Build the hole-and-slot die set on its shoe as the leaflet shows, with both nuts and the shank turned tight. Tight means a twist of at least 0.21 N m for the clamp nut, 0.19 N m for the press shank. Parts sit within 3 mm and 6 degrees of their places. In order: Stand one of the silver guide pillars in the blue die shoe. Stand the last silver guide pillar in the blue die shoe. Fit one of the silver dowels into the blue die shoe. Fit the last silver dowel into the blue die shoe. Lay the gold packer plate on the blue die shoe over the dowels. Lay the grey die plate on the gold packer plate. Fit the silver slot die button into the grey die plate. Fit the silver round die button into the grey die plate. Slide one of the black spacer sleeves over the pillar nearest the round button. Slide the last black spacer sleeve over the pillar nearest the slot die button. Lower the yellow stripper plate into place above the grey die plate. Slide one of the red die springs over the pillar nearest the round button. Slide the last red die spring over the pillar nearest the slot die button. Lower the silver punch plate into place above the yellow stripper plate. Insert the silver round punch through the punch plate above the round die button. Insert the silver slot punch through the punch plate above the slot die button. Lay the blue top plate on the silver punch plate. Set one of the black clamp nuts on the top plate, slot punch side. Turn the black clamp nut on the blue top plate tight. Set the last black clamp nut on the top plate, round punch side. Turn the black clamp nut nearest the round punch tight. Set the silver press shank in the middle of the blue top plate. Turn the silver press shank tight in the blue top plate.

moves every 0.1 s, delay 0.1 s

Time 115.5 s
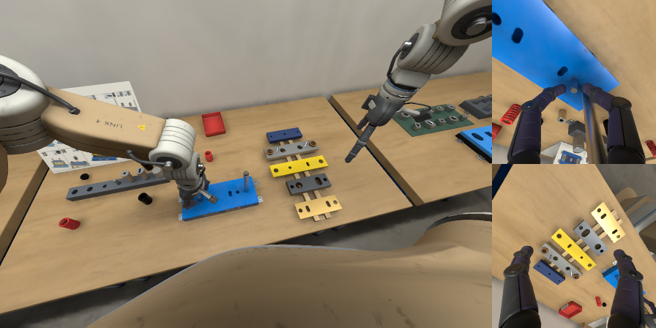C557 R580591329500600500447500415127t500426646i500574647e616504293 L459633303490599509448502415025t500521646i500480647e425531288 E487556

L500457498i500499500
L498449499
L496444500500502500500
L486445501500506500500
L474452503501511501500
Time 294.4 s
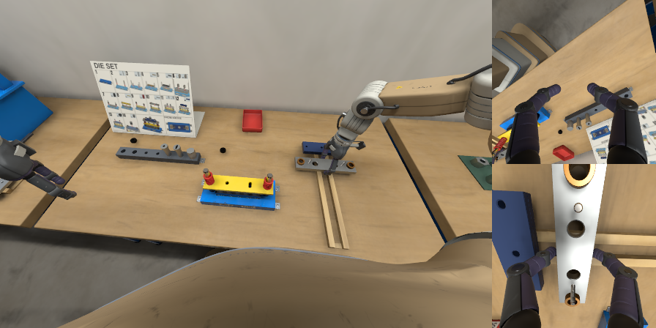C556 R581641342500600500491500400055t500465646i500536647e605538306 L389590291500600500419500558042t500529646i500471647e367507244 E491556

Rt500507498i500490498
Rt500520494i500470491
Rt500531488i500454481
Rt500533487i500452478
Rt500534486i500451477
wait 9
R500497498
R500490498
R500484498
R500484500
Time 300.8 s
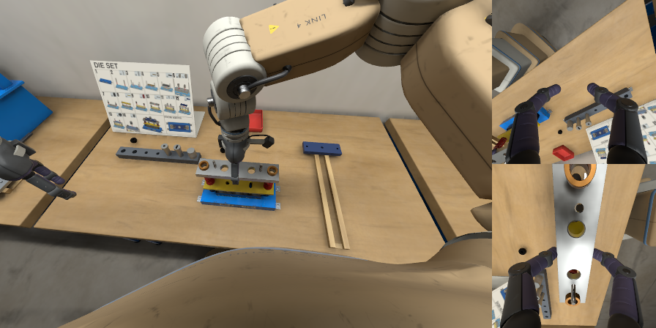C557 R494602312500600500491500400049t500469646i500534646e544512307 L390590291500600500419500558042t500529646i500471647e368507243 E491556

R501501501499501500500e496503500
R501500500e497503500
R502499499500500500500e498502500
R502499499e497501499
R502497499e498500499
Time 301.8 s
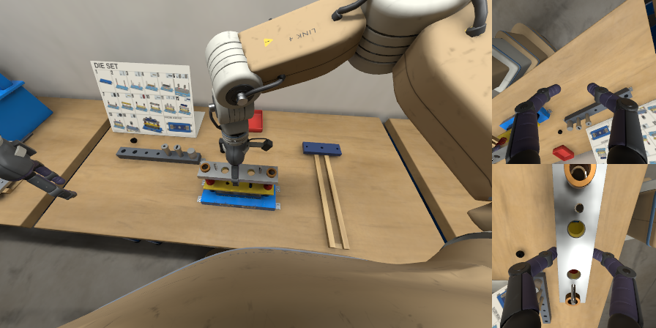C557 R494607312501600499491499400049t500468646i500534646e543515307 L390590291500600500419500558042t500529646i500471647e368507243 E491556

R501507499
R501506499
R502504499
R502501499
hold
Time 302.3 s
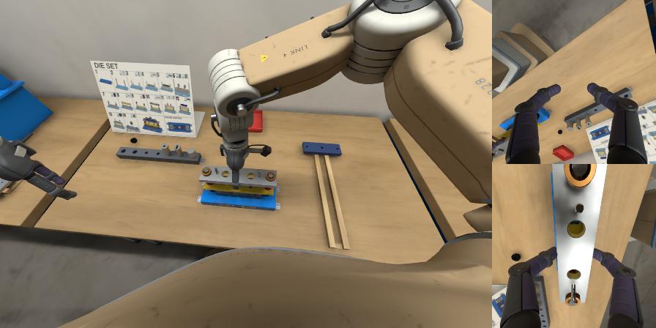C557 R494612312501600499491499400049t500468646i500534646e543518308 L390590291500600500419500558042t500529646i500471647e368507243 E491556

hold
R501494499
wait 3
R502499499t500518495i500473492
Rt500501500i500499500
Rt500498500i500502500
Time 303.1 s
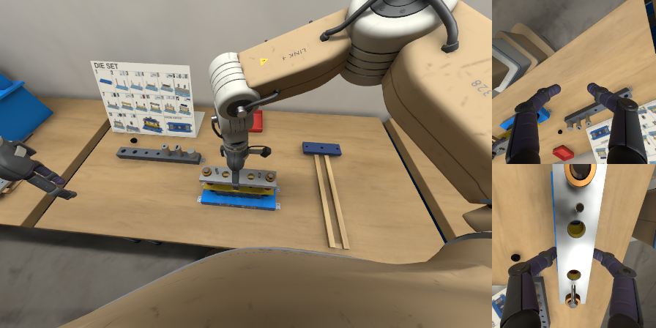C556 R494613313500600499491499400051t500468646i500535646e542519308 L390590291500600500419500558042t500529646i500471647e368507244 E491556

Rt500496500i500503500
Rt500491500i500507500
Rt500491500i500508500
Rt500494500i500504500
Rt500498500
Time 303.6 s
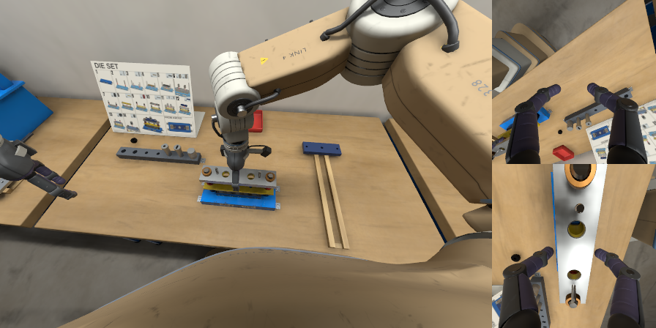C556 R494613313500600499491499400069t500458646i500543647e543519308 L390591291500600500419500558042t500529646i500471647e368507244 E491556

Ri500499500
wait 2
R501490499 L505501507500501500500
R502480499 L509505516501502499500
R506467500 L515510530503504497500
R512459500500502500500e513471495 L519514540505505496500
R527461501500504500500 L522517546505505496500
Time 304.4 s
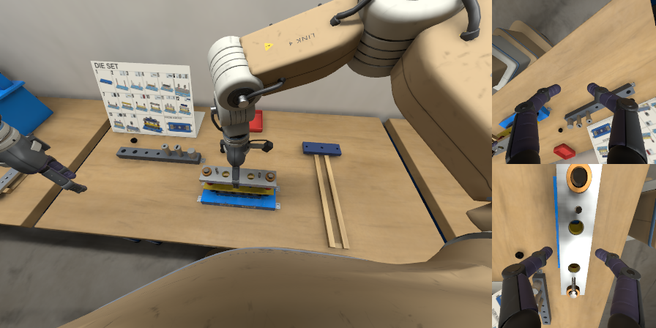C556 R495606313500600499491499400069t500457646i500542647e544515308 L393593298502600501420501561042t500529646i500471647e371508250 E491556

R541470502500507500500 L523517548506505496500e517516536
R553482504500508500500 L524518549506506496500
R556491505499509500500 L523517548506506495500
R559495505499509499500e551490497 L523518549506506495500
R559496505500510499500e549488492 L522518549506505495500
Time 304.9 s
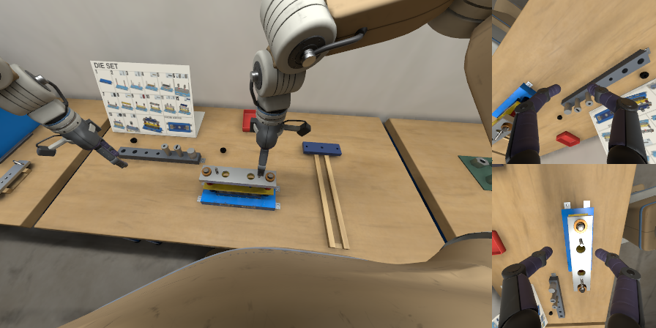C557 R515593315499600500479499402069t500457646i500542647e566505309 L404603323510599508427502568042t500529646i500471647e380514268 E491556

R557496504500509499500e548494491 L522517548507505496500
R557496504500509499500e549501490 L521517547507505496500
R558496504500510499500e550503486 L520519542506505496500
R557496504500509500500e546505483 L516519534505504497500
R557496504500509500500e545506480 L510517520
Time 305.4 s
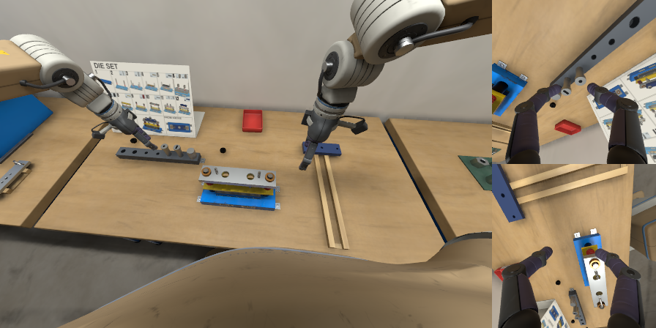C557 R547591318500600500461500408069t500457646i500542647e598503301 L415614349520597515434502576042t500529646i500471647e399527285 E491556

R553496504500509499500 L504514508
R533497502 L500508500502500500500
R513498500 L498502499
hold
hold
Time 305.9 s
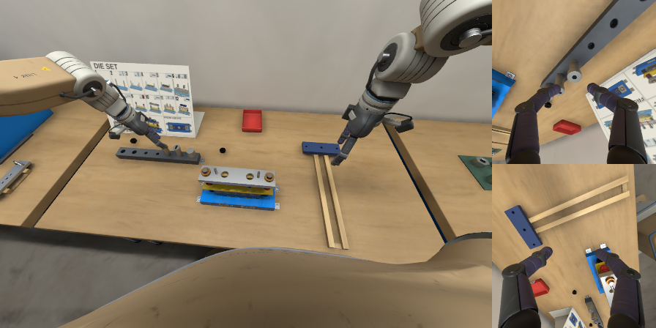C557 R564591320499600500453500412069t500457646i500542647e610505295 L417620353521596518436500576042t500529646i500471647e401531287 E491556

hold
hold
R499498498 L500498497
R498498499 L499499497
L499499497
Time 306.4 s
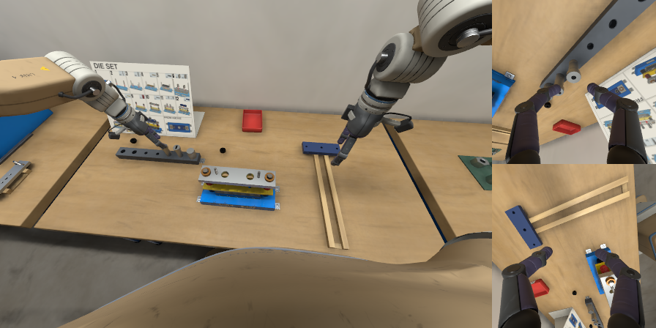C557 R564590320500600500453500412069t500457646i500542647e609505295 L417620353521596518435500576042t500529646i500471647e401531287 E491556

hold
L500498498
hold
R512498499500503500500
R534497502500506500500e518499484
R538497502500506500500e520499481
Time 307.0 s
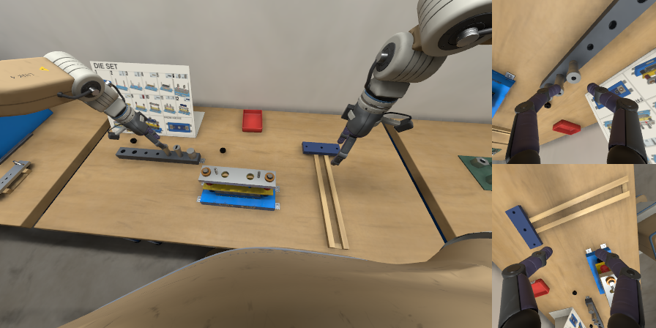C557 R566590320500600500452500412069t500457646i500542647e610505294 L416620353521596518435500576042t500529646i500471647e401531287 E491556

R522498501e511500490
R506498499
R499498499
hold
hold
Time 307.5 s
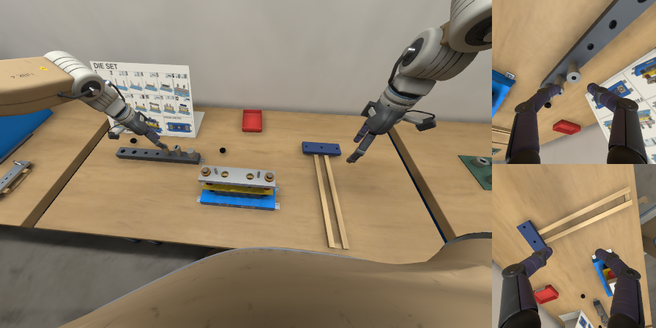C557 R576590321500600500447500415069t500457646i500542647e616505289 L416619353521596518435500576042t500529646i500471647e400531287 E491556

R517498501500503500500 L500503498
R532497502501506500500 L499508498
R531499502501506500500 L500513498
R517501500 L500514499
R506501500 L499513499
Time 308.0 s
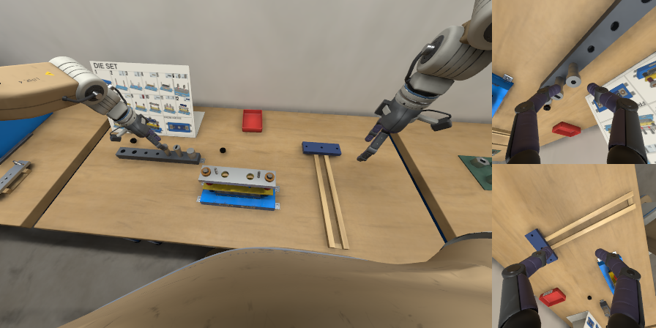C557 R585590322500600500442500418069t500457646i500542647e621508285 L416623353521596518435500576042t500529646i500471647e401533287 E491556

L498509498
hold
R499498498500500500500
R500498498
L500499498
